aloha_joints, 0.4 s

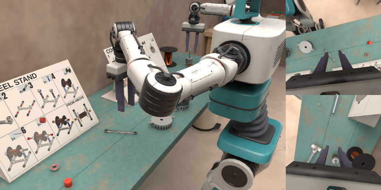R joints 111 67 -109 84 -81 92 -85, 475 -454 146, 0 1 -100, 98 19 0, 40. L joints 104 86 -87 123 101 -104 37, 329 381 178, 0 0 -100, 4 100 0, 44. Torso joints 374. Base. Camera -172 991 618, 51 -73 -45, -82 -58 0
[1.817, 1.497, -1.511, 2.155, 1.760, -1.815, 0.641, 0.34, 1.944, 1.169, -1.902, 1.465, -1.419, 1.598, -1.489, 0.31, 0.374, 0.000, 0.000, 0.000]

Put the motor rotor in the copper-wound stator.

[1.813, 1.498, -1.514, 2.157, 1.756, -1.809, 0.641, 0.34, 1.893, 1.048, -1.916, 0.979, -1.402, 1.602, -1.872, 0.31, 0.377, 0.000, 0.000, 0.000]
